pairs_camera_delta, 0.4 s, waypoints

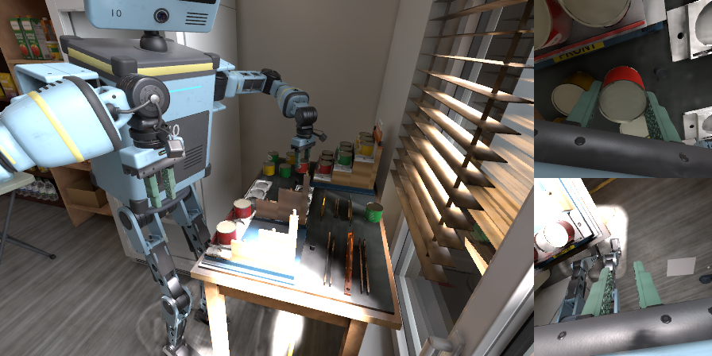R -219 41 549, -1 89 46, -50 40 -77, 28. L 154 -67 1145, -2 89 46, -72 31 -62, 52. Base. Camera 551, 2 -89 -46

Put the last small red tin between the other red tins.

R: position x=+0 y=+0 z=+0 | L: position x=-64 y=-5 z=-131 rotation rx=-0.8 ry=+9.0 rz=+3.0 grip=-10 | base forward=+0 left=+0 turn_left=+0.0
